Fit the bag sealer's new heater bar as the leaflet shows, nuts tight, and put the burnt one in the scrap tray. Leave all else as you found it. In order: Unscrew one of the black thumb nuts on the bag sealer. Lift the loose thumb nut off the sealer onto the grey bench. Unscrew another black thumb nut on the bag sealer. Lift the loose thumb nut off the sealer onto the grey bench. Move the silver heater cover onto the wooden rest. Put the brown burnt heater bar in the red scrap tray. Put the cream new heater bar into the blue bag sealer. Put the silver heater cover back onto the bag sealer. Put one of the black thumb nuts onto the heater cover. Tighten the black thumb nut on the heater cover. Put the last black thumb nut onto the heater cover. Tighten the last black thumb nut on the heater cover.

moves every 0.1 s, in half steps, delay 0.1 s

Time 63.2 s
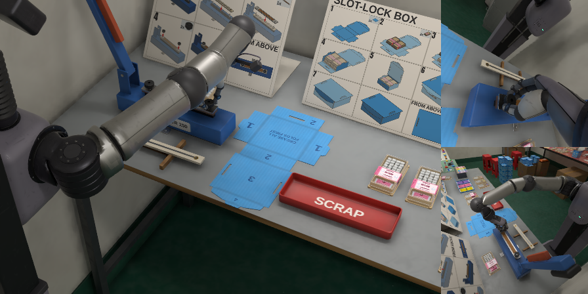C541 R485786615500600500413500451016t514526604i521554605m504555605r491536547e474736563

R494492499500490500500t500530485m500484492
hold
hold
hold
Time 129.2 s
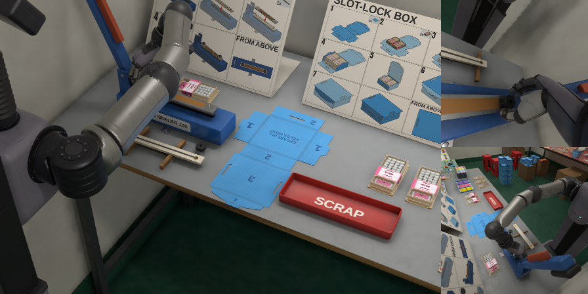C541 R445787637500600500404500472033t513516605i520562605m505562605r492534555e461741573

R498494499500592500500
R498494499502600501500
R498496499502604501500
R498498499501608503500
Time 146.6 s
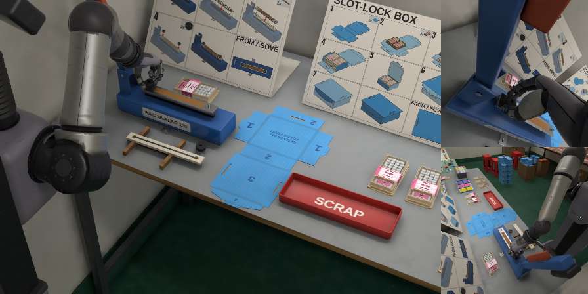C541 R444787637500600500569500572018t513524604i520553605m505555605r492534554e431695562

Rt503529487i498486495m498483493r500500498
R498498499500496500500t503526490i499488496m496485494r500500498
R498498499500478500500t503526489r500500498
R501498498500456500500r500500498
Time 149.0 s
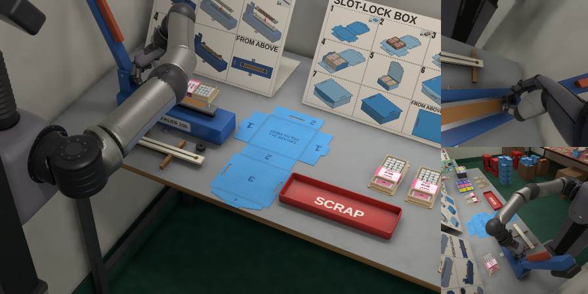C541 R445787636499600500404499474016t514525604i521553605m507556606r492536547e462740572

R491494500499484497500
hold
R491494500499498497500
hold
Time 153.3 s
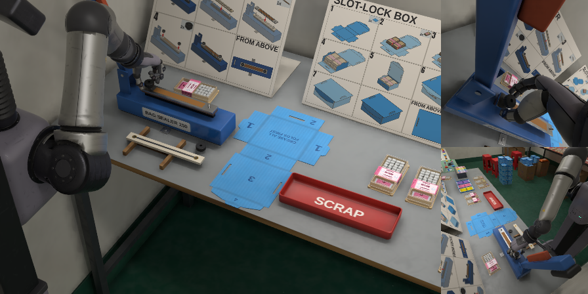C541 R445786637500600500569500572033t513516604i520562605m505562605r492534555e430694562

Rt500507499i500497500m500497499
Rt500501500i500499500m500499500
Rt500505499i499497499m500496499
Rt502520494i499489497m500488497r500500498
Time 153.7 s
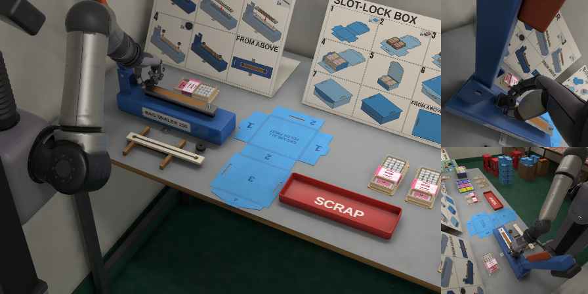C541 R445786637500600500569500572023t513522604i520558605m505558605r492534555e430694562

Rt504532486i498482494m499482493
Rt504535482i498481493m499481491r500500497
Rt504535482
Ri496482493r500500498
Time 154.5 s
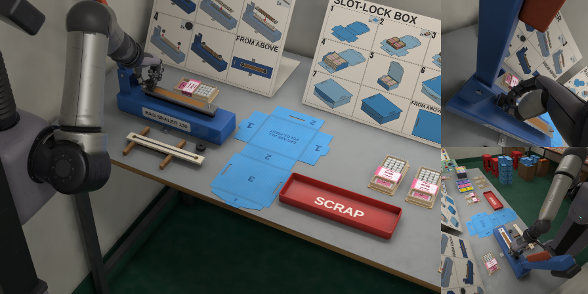C541 R445786637500600500566500575017t514525604i519555605m504555605r492534550e430694561

R502498501500424500500
R500498500500412500500
R497498501500404500500t503535482r500501498
R497498501500402500500e692578457
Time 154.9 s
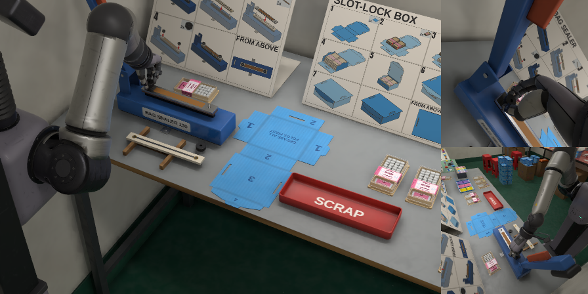C541 R445786637500600499528501596017t514525604i519555605m504554605r492534549e441694558

R497498501502400501500
R497496501502400501500
R499496502502398501500t503534483i498483493m500483492r499501499
R499496502500394500500t503533483m500484492
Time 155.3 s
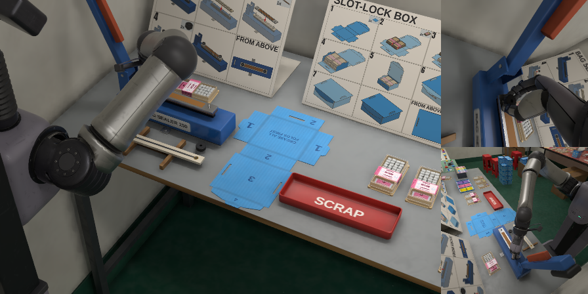C541 R445786637501600500472501596017t513525604i519554605m504554605r492535547e471709552

R499496502499390502500
R498496504501388503500t502532484i499483494m501485493
R496494503501386503500t502533483i499482493
R496494500501388503500e462562564
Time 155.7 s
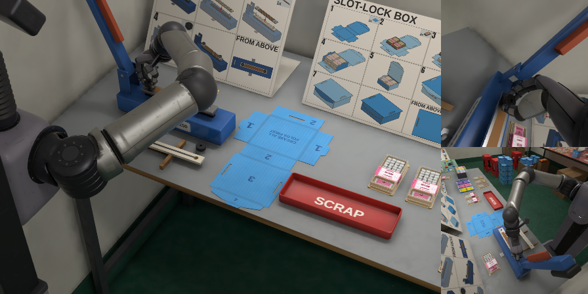C541 R445786637501600499422501562017t514525604i520554605m504554605r491536546e481729553

R494494499499392502500
R494494499499398502500t501532485i497483494
R494494499499404502500t501530486i496484494
R494494499499410502500i496484494
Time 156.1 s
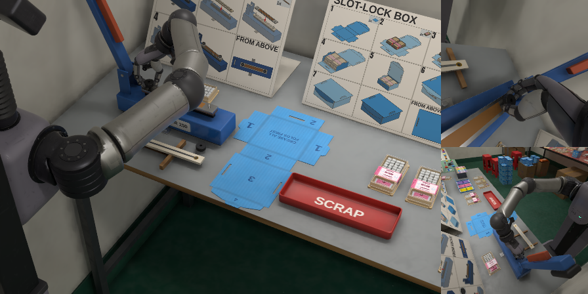C541 R445786637500600500400500507017t513525604i522554605m505555605r491536546e474738563

R494494499500418500500t501529487i496485494m499485493
R492494498500434500500i498484494
hold
Rt502530485i498483493m501484492
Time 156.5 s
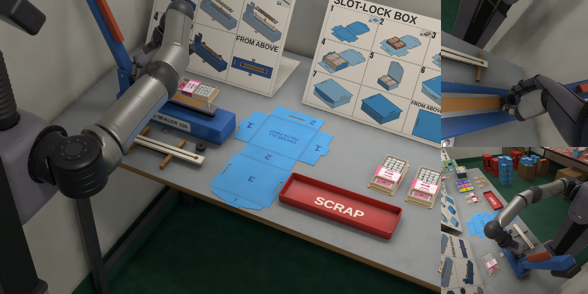C541 R445786637499600501407500463017t512525604i520554605m504555605r491536546e459741574

R492494498498494499500
Rt503531485
Rt504534483i496484494m498483492
Rt505535482i496484494
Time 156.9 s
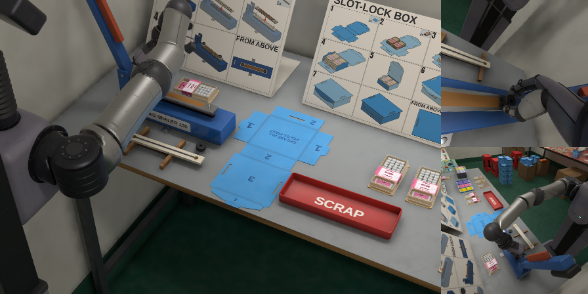C541 R445786637500600500409499459017t511524604i521553605m507555605r491536546e455741577

Rt504529487i497487495m498486493
Rt502512497i500495498m500494498
Rt501499500i501500500m501500500
Rt500498500i501502500m501502500
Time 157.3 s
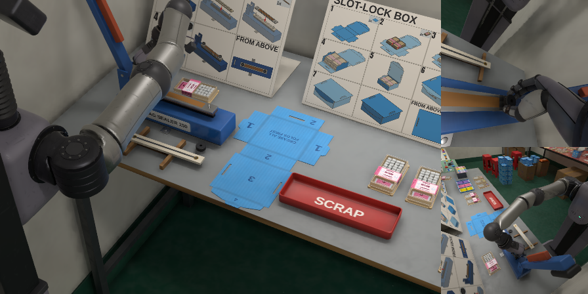C541 R445786637500600500409499459018t511524604i521554605m505555605r491536546e454741577

Rt500497500i500503500m501503500
Rt500497500i500504500m502505500
Rt501494500i499506500m501506500r500499504
Rm500504500r501498505
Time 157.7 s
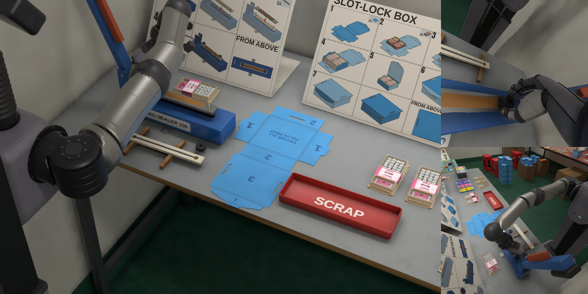C541 R444786637500600500409499459027t511519604i521557605m506559605r491536546e454741577

Rt501497500m499502500r501498506
Rt501500500i499502501r500499505
R499498497501502498500r500500504
R501498498501520498500
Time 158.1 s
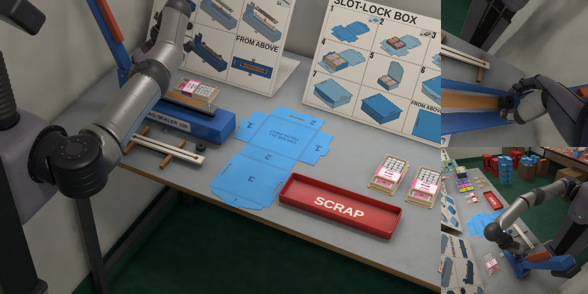C541 R444786637500600500409499459034t512516604i520562605m506562605r492534553e454741577

R501496498501542498500
R501496498500564500500e588492447
R501496498502576501500
R501496498502588501500
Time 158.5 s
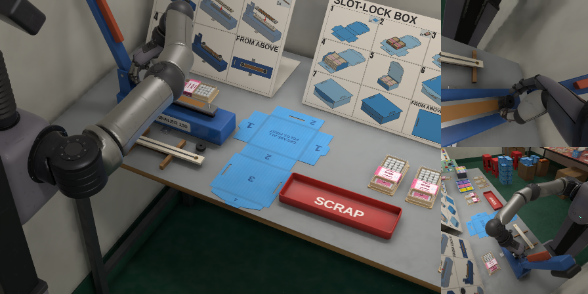C541 R445786637501600500402501482033t512516604i520562606m506562605r492534555e463739572

R499496497502594501500
R499496497501602503500
R497498496501606503500
R498498499501610503500
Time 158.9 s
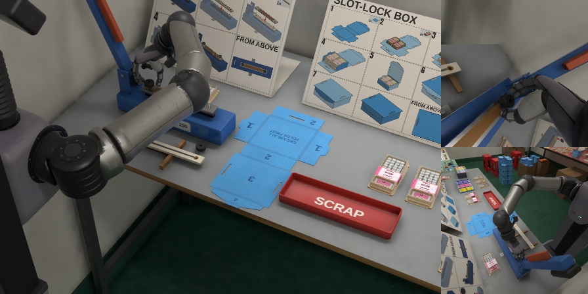C541 R445785637501600500406501535033t512516604i520562606m506562605r492534555e476736560

R496500498502612501500e520428445
R496500500502612501500
R491500500502610501500
R493500501501608503500
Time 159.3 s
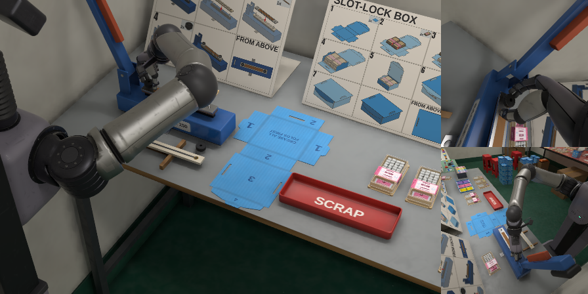C541 R445786637501600500446501584033t512516604i520562606m506562605r492534555e481725551

R494502499501604503500
R498500499501602503500
R503498499500602500500
R504496500500600500500
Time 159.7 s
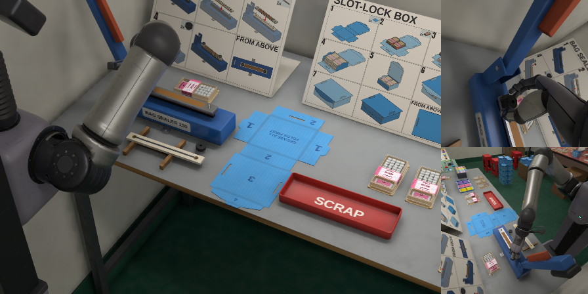C541 R444787637500600499502501600033t512516604i520562606m506562605r492534555e463702553

R502498501501596498500
R500498500503588499500
R499500502503580499500
R500498500501560498500e458508518
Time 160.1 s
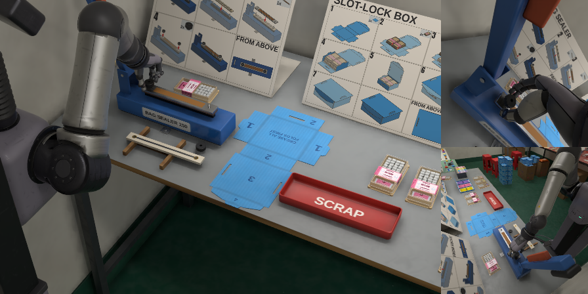C541 R445786637500600500552500585033t512516604i520562606m506562605r492534555e437694559

R498500499500536500500
hold
R498500499
hold
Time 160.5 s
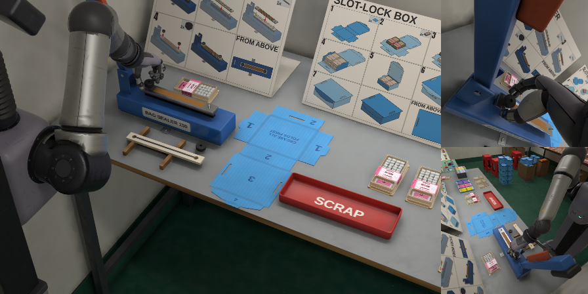C541 R445786637500600500569500572033t512516604i520562606m506562605r492534555e431694561

hold
Rt500505500i500493500m500494500
Rt500512500m500489500
Rt500511500i500493500m500494500
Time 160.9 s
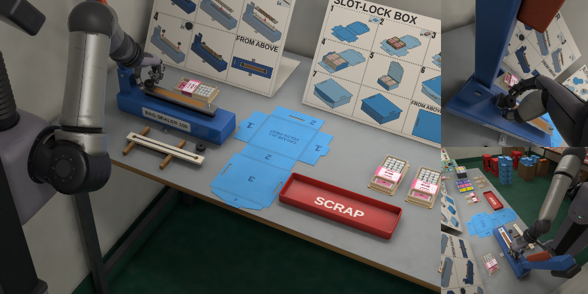C541 R445786637500600500569500572028t512518604i520559606m506559606r492534555e431695562

Rt500504500i500494500m500497500
Rt501507497i499494498m499494497
Rt503522491i498487495m499487494r500500498
Rt503527489i498485494m499485493
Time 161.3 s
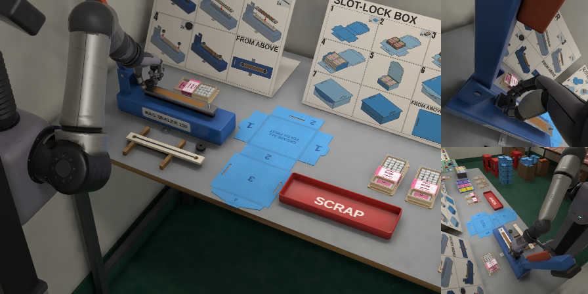C541 R445786637500600500569500572019t512523604i520554605m505555605r492534555e431695562

Rr500500498
Rr500500498
Rr500500498
R498498499500494500500r500500498
R498498499500476500500
R500498500500454500500r500500498
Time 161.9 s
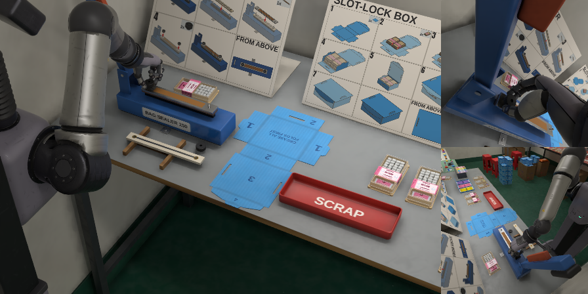C541 R445787637500600500569500573017t512524604i521554605m505555605r492534551e431695562

R500496500500434500500
R500496500500420500500
R498496499500410500500r500501498
R497496501500404500500
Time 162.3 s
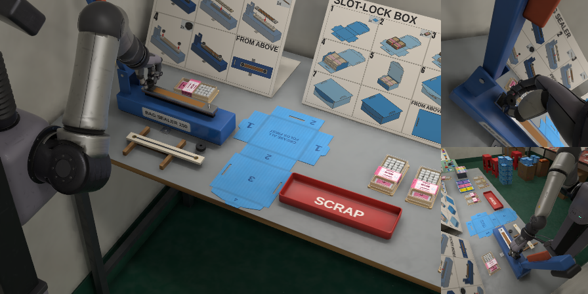C541 R445786637500600500543500590017t513524604i521554605m505554605r492534550e439694559

R496496500500402500500e697592455
R497496501502400501500
R499496502502398501500t504530487i497486495m500485494r500501499
R499494502502394501500t506535483i497483493m499483492
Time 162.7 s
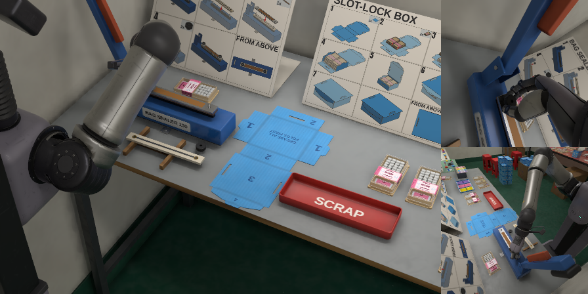C541 R445786637500600499489501599017t512524604i521553605m505554605r492535548e467705553

R497494501502390501500t505536482i497482493m499482492
R496494500502386501500t504536481m499483492
R496494500501386503500
R494494499499386502500t501534483i495483493m501485492
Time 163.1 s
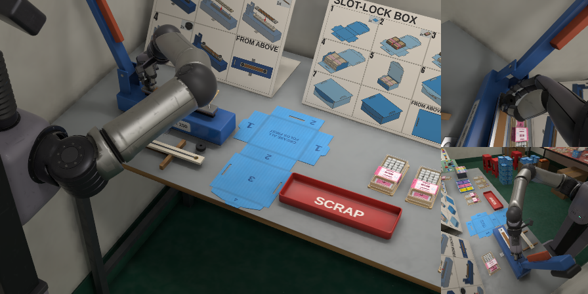C541 R445786637501600500434501575016t515524604i522553605m503552605r492536547e481727551

R494494499499390502500t501531485
R494494499499392502500t500530486i495483493m502486493e436544578
R494494499499398502500t499528488i495484494m502487494
R494494499500404500500t499527488
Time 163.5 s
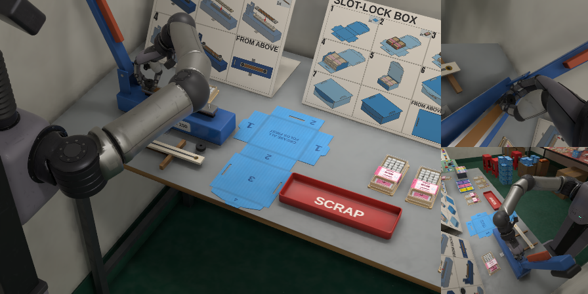C541 R445786637500600500402500522016t515525604i522554605m503553605r492536547e475737561

R494494499500414500500t499526489i496484494m501487494
R495494497500424500500t498526489i498484494m500487494
R495494497498446499500
R495494497498468499500
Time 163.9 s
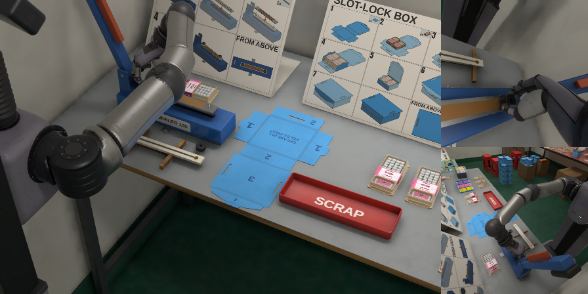C541 R445786637499600501405499468017t514525604i521554606m506554606r492536547e458741575

hold
Rt501528488i496484494m499485493
hold
hold
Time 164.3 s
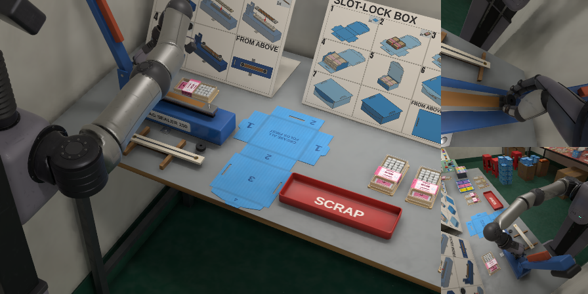C541 R445786637499600500409499459017t512524604i521553605m506555606r492536547e454742577

R494494499t501518494i498491497m499491496
Rt500503499i500498499m500498499
Rt500499500i501501500m500501500
Rt500498500i500503500m500503500
Rt500498500i500504500m500504500
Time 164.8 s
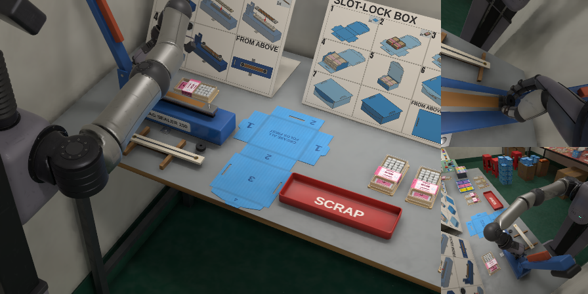C541 R445786637499600500409499459021t512521604i521555605m506556606r492536547e454741577

Rt500496500i500506500m500506500r500499501
Rt500495500i500506500m500505500r500499504
Ri499504500
Rt501498500r500499505
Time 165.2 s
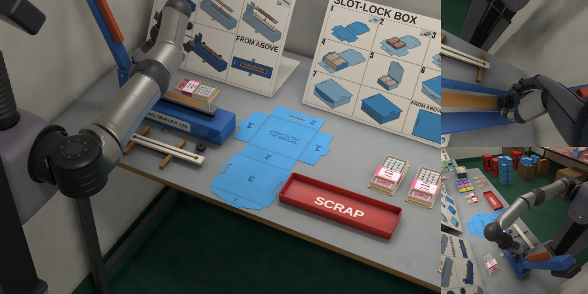C541 R444785637499600500409499459032t512517604i521561605m506562606r492535549e454741577

Rt501500500r500499504
R498498499501508498500r500499504
R501498498501528498500
R501496498501552498500
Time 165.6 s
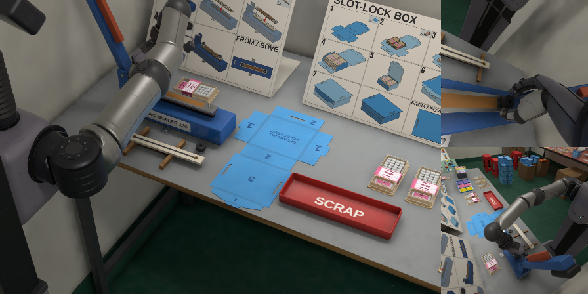C541 R444786637500600500408500461033t513516604i520562605m506562606r492534554e454741577

R502496496500570500500
R500494496501582503500e596488431
R499496497501590503500
R498496499502598501500
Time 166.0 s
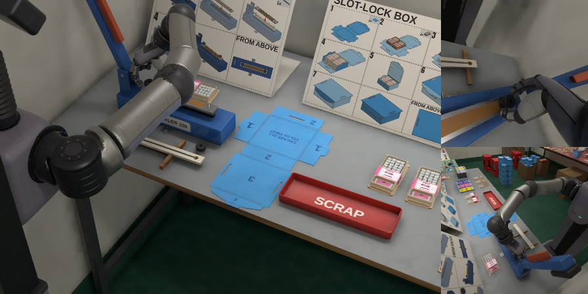C541 R445786637501600500400501499033t513516604i520562605m506562606r492534555e468739568

R498496499502604501500
R498498499500608500500
R496498498501612503500e534442439
R496500500501612503500
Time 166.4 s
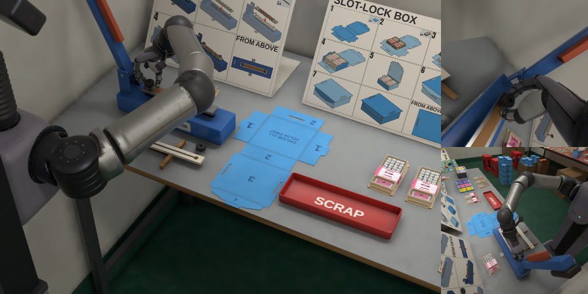C541 R445785637501600499421501562033t513516604i520562605m506562606r492534555e481731554

R494500499502612501500
R494500499502608501500
R494500499502606501500
R496500498502602501500
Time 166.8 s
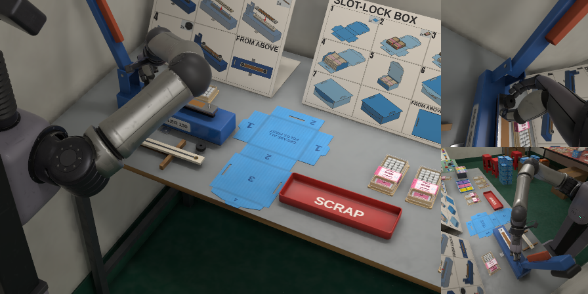C541 R445786637501600499465501594033t513516604i520562605m506562606r492534555e478718550

R500500500502602501500e313370543
R504498500502602501500
R504496500502600501500
R504496502502594501500
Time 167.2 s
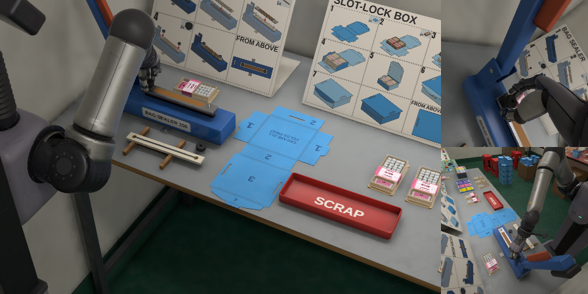C541 R444786637500600499521500598033t513516604i520562605m506562606r492534555e452696556

R500498500500584500500
R500500500500574500500
R496500498500550500500
hold
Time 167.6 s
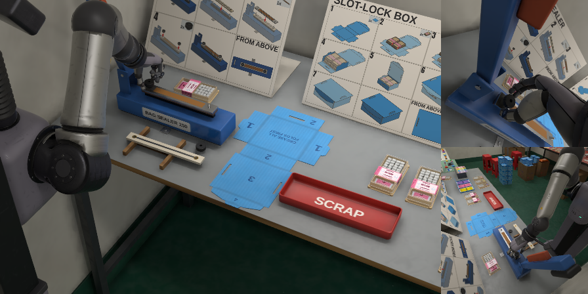C541 R445786637500600500564500577033t513516604i520562605m506562606r492534555e433694561

hold
hold
hold
Rt500508500i500491500m499490500
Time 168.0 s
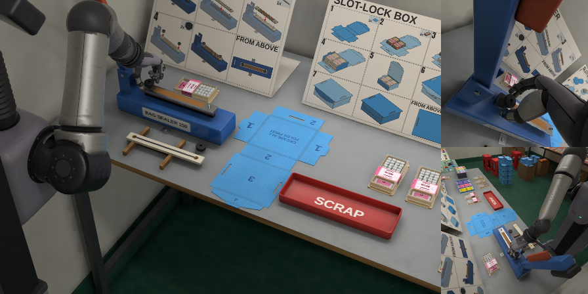C541 R445786637499600500569500572033t513516604i520562605m506562606r492534555e431694561

Rt500504500i500498500m499497499
R500500500t501516496i499492498m499491497r500500499
Rt500504500i500494500m500498499r500500501
Rt500498500i500498500m500501500
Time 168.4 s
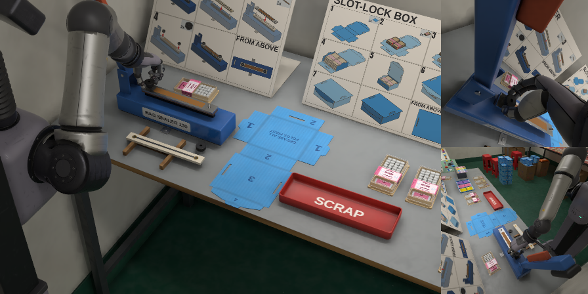C541 R445786637500600500569500572021t513522604i520556606m505556605r492534555e431694562

Rt501512497i499495499m500495498r500500499
Rt503527489i498489496m500488495r500500497
Rt503529488i498488495m500487495
Rt502526490r500500498
Ri498488496r500500498
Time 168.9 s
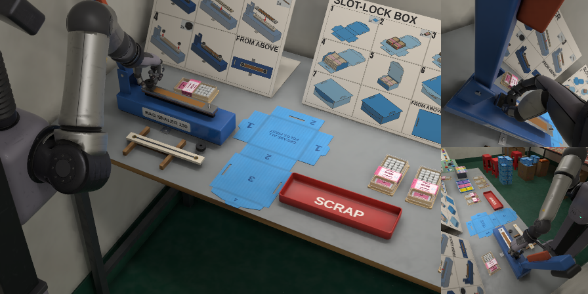C541 R445786637500600500569500572018t514524604i520555605m506555604r492534553e431694562

R500498500501488498500r500500498
R500498500501468498500r500500498
R500498500500446500500
R500498500500428500500t502527489i499487496m499487495r500500498
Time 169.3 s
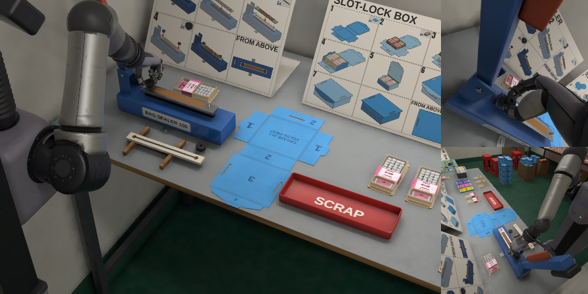C541 R445786637500600500562500579018t514524604i519555605m506555604r492534551e431694561

R500496500500416500500t501526489i499488496m499488495r500500498
R498496499500406500500t502529488i499487496m499487495
R498496499500402500500t502532485i498485495m499485494r500501498e693568455
R497496501500400500500t502530486i498486495
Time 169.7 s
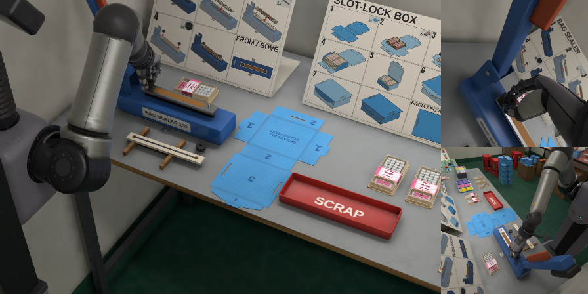C541 R444786637500600499519501598017t514525604i520554605m505555605r492534549e444694558

R499496502502400501500t502526489i498489496m500487494
R499496502502396501500t503530486i498487495m500485493r500501499
R499494502502392501500t503534482i498485494m500483492
R499494502502388501500t503535482r500501499
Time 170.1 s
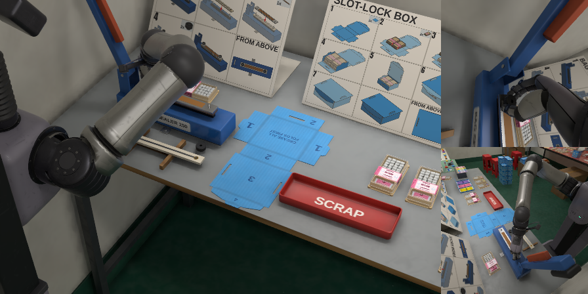C541 R444786637501600499462501593017t514524604i520553605m505555604r492535547e475713551

R499494502501386503500
R496494503501386503500
R496494503501388503500
R495494502501390503500
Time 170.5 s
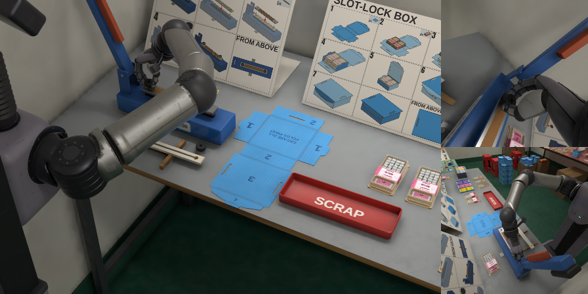C541 R445786637501600500411501545017t515525604i521554605m505555605r492536546e479734557

R493494501500396500500
R493494501500402500500
R493494501500408500500
R493494501500418500500
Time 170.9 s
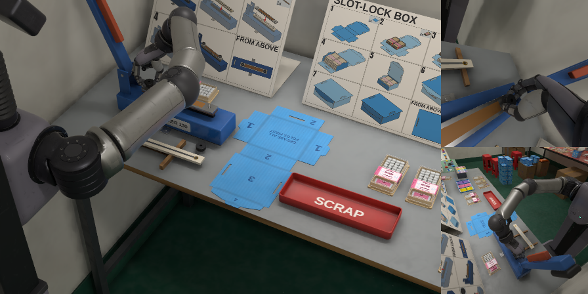C541 R445786637500600500400500496017t515525604i521554605m505555605r492536546e471738566

R493492501498430499500
R491492500498454499500
hold
R492494498
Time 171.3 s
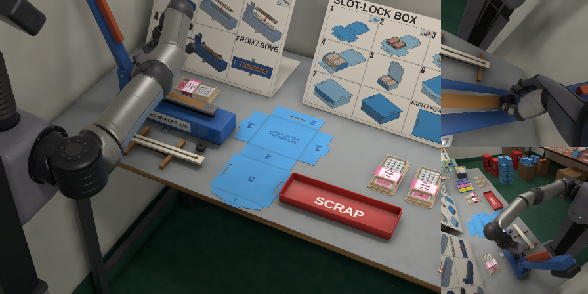C541 R445786637499600500408499461017t515525604i521554605m505555605r492536546e456741576

hold
Rt501533483i496484494m499482491
Rt500531485i497485494m499484492
R492492498501500498500t499515495i499493498m500492497
Rt501500500i501500500m501500500
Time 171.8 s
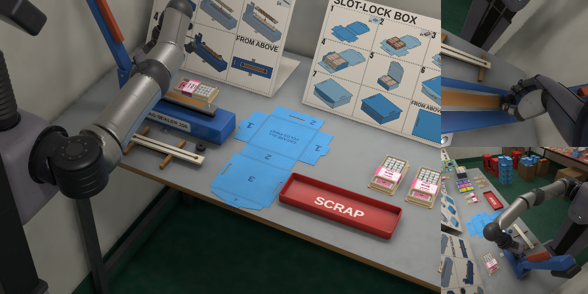C541 R445786637499600500409499459017t514525604i521554605m504555605r492536546e454741577

Rt501498500i500502500m501502500
R494494499t500498500i500503500m501503500
Rt500498499i500504500m500504500
Rt499494499i500507500m500506500r500499503
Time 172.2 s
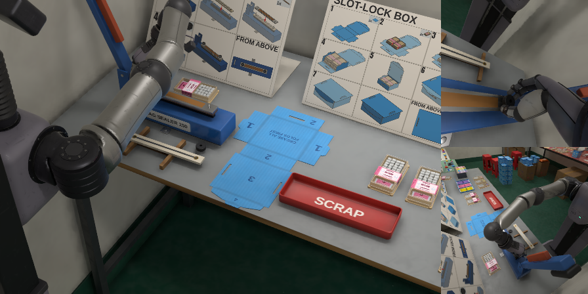C541 R445785637500600500409500459023t515521604i522556605m505557605r492536546e455741577

Rt498494500i499505500r500498505
Rr500498506
Rt498499500i499501500r500499505
Rt499500500r500500504
